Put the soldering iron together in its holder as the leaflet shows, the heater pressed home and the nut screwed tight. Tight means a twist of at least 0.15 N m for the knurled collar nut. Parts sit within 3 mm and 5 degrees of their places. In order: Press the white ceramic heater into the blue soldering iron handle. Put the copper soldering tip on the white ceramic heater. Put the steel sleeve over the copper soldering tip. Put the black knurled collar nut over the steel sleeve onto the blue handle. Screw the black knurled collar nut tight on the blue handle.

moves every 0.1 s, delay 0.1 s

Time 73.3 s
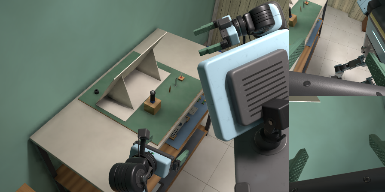C547 R541652452410543497502497400110e631673501 L513683367550548573585490449110e508712279

hold
R496507500504498500500
R491517500510495500491
R488529506518492501500
R489538514526489501491
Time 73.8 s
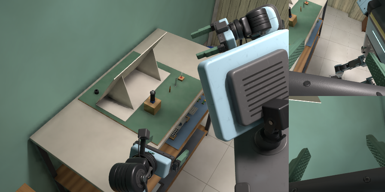C547 R538659452410543497509513401101e629678504 L513683367549548573585490449110e508712279

R493539520530487501500
R497536523531486501490
R500532524531486500500
R502530524532486500491
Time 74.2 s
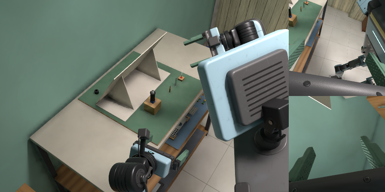C547 R536675462409542497528556422082e618704510 L513683367549548573585490449110e508712279

R504528525532486499500
R505527526532486497491
R505526526531487495500
R506526526531487492491
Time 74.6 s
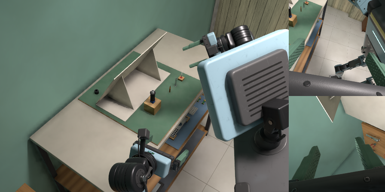C547 R538687473411546498543583464064e609728507 L513683367549548573585490449110e508712279

R507526527531487490500e507517494
R508526527531487489491e519510496
R509527527530486488500e523505497
R509527528528485486491e525501498
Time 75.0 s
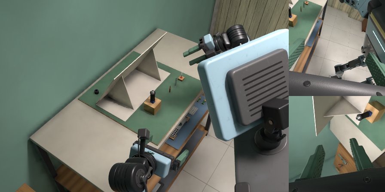C547 R541699484419559505559580515046e616734504 L513683367549548573585490449110e508712279

R509529530527484484500e528496498
R510531531526484482496e526494498
R511534534522488480500e524492498
R512537537516493479500e520492498
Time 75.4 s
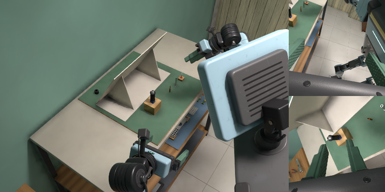C547 R545713498435575513568549554033e627732503 L513682367550548573585490449110e508712279

R512540539510498479500e519490499
R512542538506503480500e515488500
R510543536504506481500
R508544533503507483500
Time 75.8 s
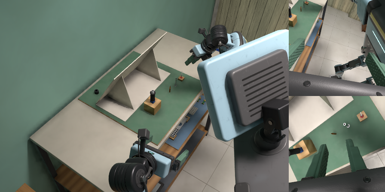C547 R550731515461589523580520557033e634728503 L513683367549548573585490449110e508712279

R505543528503506485500
R502540522503505488500
R499532515502504492500
R498522509501502495500
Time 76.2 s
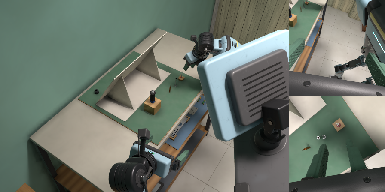C547 R551749525480594528586502552033e634726504 L513683367549548573585490449110e508712279

R498512504501501498500
hold
R500500499500500500500
hold
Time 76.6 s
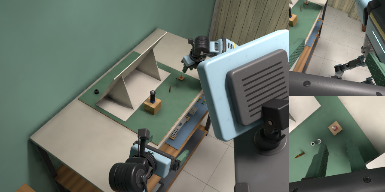C547 R551752526483594529586500551033e633725504 L513683367550548573585490449110e508712279

R499500500
R498505503
R495512507
R493518509
R492520511
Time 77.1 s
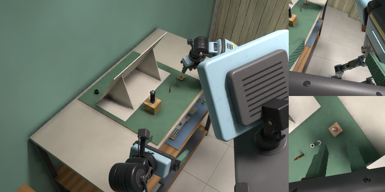C547 R549755528483594529586500551033e633724504 L513683367550548573585490449110e508712279

R493521511
R493522510
R495520508
R497515506
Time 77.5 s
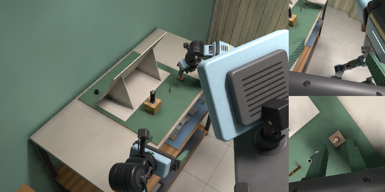C547 R546765533483594529586500551033e631723505 L513683367550548573585490449110e508712279

R498511504
R498508503
R498505502
hold
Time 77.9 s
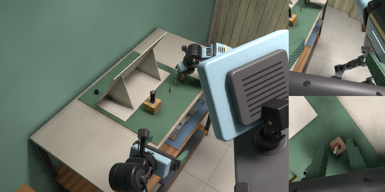C547 R545769535483594529586500551033e631722505 L513683367550548573585490449110e508712279

R500500500
R500500500500500500467
R500500500
hold
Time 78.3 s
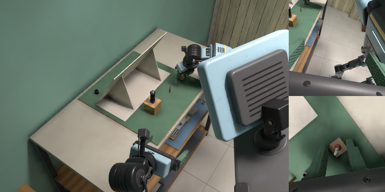C547 R545770535483594529586500551023e631722505 L513683367550548573585490449110e508712279

hold
hold
hold
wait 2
R500492500
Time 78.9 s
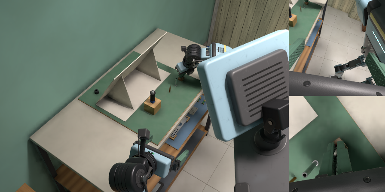C547 R545770535483594529586500551005e631722505 L513683367550548573585490449110e508712279

R500484499
R499475497500499500500
R495466494500497500500
R488460486500494499500
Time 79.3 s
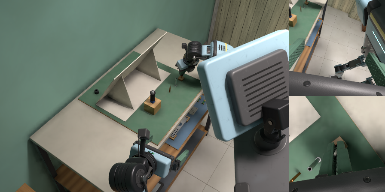C547 R545761534482594529585500552005e629721506 L513683367550548573585490448110e508712279

R481458477499492499500
R476461469499490500500
R473466465499488500500
R471471463500487500500
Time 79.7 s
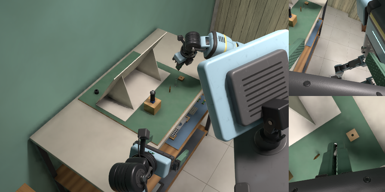C547 R536744523479594526578500563005e621709509 L513683367550548573585490448110e508712279

R469474460500486500500
R468477459499487500500
R468480458499487500500
R467485457500487501500
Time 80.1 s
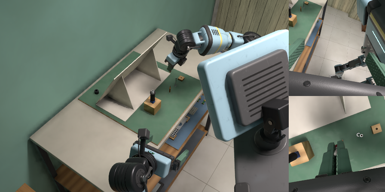C547 R523732505475595521564499577005e609691509 L513683367550548573585490448110e508712279

R467489456500488501500e468469492
R467494457500489501500
R469501461499491501500
R478508472499494501500
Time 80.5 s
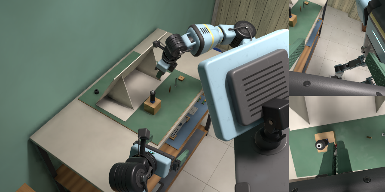C547 R509729486472594517549499587005e594678504 L513683367550548573585490448110e508712279

R487512484500496501500
R494513493
R498510498
R500506500
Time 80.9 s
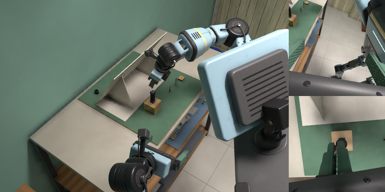C547 R504733480470594515545500589005e590677503 L513683367550548573585490448110e508712279

hold
hold
hold
R502502503
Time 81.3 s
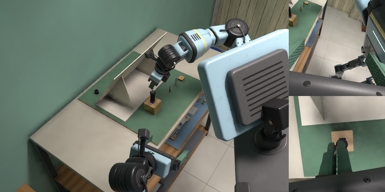C547 R504734480470594515545500589005e590677503 L513683367550548573585490448110e508712279

R503505505
R502507504
R501507502
R501507500
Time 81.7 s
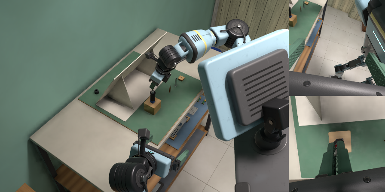C547 R505737481470594515545500589005e592678504 L513683367550548573585490449110e508712279

R500506500
R500503500
hold
hold
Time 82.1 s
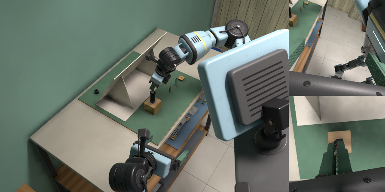C547 R505739481470594515545500589005e591679504 L513683367550548573585490449110e508712279

hold
R500502500
R500505500
R500505500
R500504500
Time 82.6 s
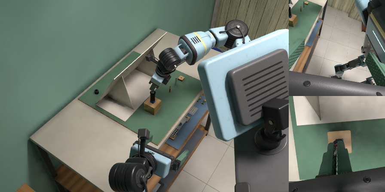C547 R505740481470594515545500589005e591679504 L513683367550548573585490449110e508712279

R500504500
R500504500
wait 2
R500502501
R500499501
R500498500
